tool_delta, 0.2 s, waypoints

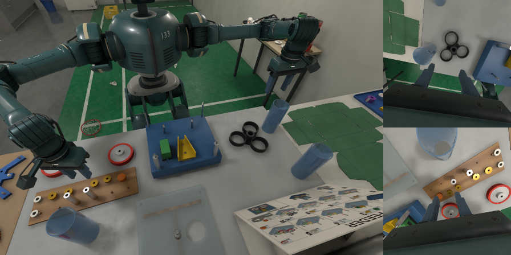R -340 501 237, 1 100 0, -100 1 0, 38. L 329 401 546, 0 100 0, -97 0 -26, 60. Base. Camera 693, 1 76 65, 100 -1 0

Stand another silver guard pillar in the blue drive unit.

R507517526499500499500 L500500500 B500500500
